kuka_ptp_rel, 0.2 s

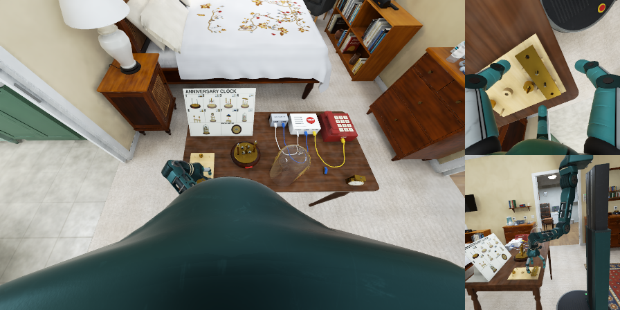R joints -41 10 84 -40 -101 -82, 380 169 56, 0 0 -100, -47 88 0, 119, tips 0 -68 153, 59 34 153, -59 34 153. Torso joints 782. Base. Head -3 62. Camera 94 -3 877, 46 -2 -89, -5 -100 0

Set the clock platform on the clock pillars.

PTP_REL {A1 0.01, A2 0.42, A3 -4.02, A4 0.35, A5 2.80, A6 2.31}
GRIP(119.1)
